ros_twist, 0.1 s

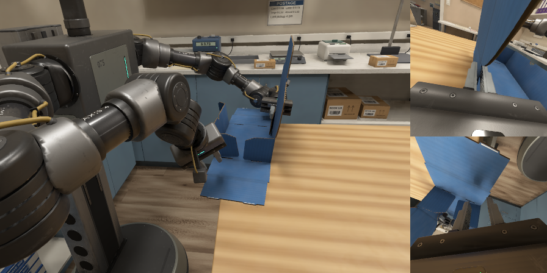R 445 -178 59, 17 58 -79, -84 -33 -43, 33. L 624 126 60, -13 -99 1, -99 14 7, 8. Base. Camera 533 -710 413, -16 87 -46, 99 16 -4

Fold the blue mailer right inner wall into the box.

right_twist: {linear: {x: 0.006, y: -0.074, z: -0.012}, angular: {x: 0.10, y: -0.45, z: 0.52}}
right_gripper: {position: 0.030}
left_twist: {linear: {x: 0.000, y: 0.000, z: 0.000}, angular: {x: 0.00, y: 0.00, z: 0.00}}
left_gripper: {position: 0.005}
cmd_vel: {linear: {x: 0.000, y: 0.000}, angular: {z: 0.00}}
